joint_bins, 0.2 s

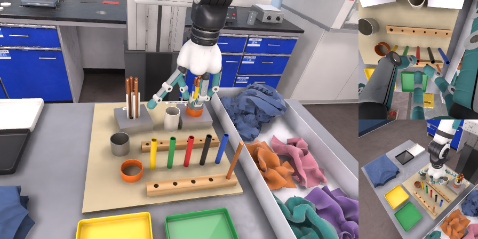R joints -2 34 114 0 33 -38, 536 13 226, -2 -1 -100, 77 64 -2, 21, tips 0 -18 147, 113 -37 129, 11 15 147, -11 15 146, -113 -37 129. Torso joints 884. Camera 995 -156 548, -74 23 -63, 21 97 11

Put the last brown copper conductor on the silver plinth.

122 136 113 130 135 160 33 128 128 128 128 128 128 128 128 128 128 128 128 128 128 128 128
